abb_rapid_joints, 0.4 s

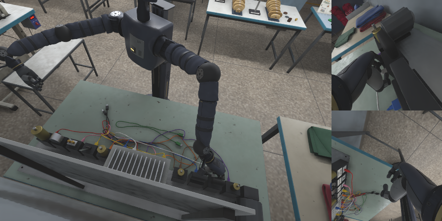R joints 86 29 -80 28 -67 99 -102, 655 -242 154, -24 91 -34, 9 -33 -94, 10, tips 18 29 107, 18 65 108, 6 43 74, -10 41 66, -22 40 59. L joints -44 121 -22 76 -95 38 -47, 369 776 28, 19 12 -98, 39 -92 -3, 4, tips 14 -33 106, 19 -60 108, 6 -45 63, -10 -43 56, -22 -42 51. Torso joints 652. Base. Camera 684 677 862, -46 -34 -82, -65 76 5
T_ROB_R: MoveAbsJ [86.2,28.6,-79.8,28.3,-66.6,99.0,-102.4], vmax, fine, tool0;
T_ROB_R: g_MoveTo 10.5;
T_ROB_R: Set_thumb [17.7,28.6,106.7];
T_ROB_R: Set_index [17.9,65.0,107.9];
T_ROB_R: Set_middle [6.0,43.2,74.2];
T_ROB_R: Set_ring [-10.1,40.5,65.8];
T_ROB_R: Set_little [-21.7,39.6,59.4];
T_ROB_L: MoveAbsJ [-44.4,120.5,-21.6,75.5,-95.1,38.2,-46.9], vmax, fine, tool0;
T_ROB_L: g_MoveTo 4.4;
T_ROB_L: Set_thumb [14.3,-33.2,106.0];
T_ROB_L: Set_index [18.7,-60.0,108.4];
T_ROB_L: Set_middle [6.5,-45.2,62.7];
T_ROB_L: Set_ring [-10.1,-43.0,55.8];
T_ROB_L: Set_little [-21.8,-41.8,51.2];
Set_torso [652.3];
Set_base [0.0,0.0,0.0];

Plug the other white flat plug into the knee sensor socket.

T_ROB_R: MoveAbsJ [86.2,28.9,-79.8,28.8,-66.5,98.9,-102.2], vmax, fine, tool0;
T_ROB_R: Set_thumb [17.4,28.3,106.1];
T_ROB_R: Set_index [17.9,65.6,107.9];
T_ROB_R: Set_middle [5.9,43.5,73.9];
T_ROB_R: Set_ring [-10.0,40.5,65.9];
T_ROB_R: Set_little [-21.6,39.6,59.5];
T_ROB_L: MoveAbsJ [-42.0,121.0,-24.4,78.1,-96.7,37.4,-44.7], vmax, fine, tool0;
T_ROB_L: g_MoveTo 0.0;
T_ROB_L: Set_thumb [19.1,-51.2,96.0];
T_ROB_L: Set_index [22.0,-41.2,95.3];
T_ROB_L: Set_middle [6.5,-45.2,62.6];
T_ROB_L: Set_ring [-10.2,-43.3,55.5];
T_ROB_L: Set_little [-21.2,-40.9,52.0];
Set_base [0.1,0.0,0.0];
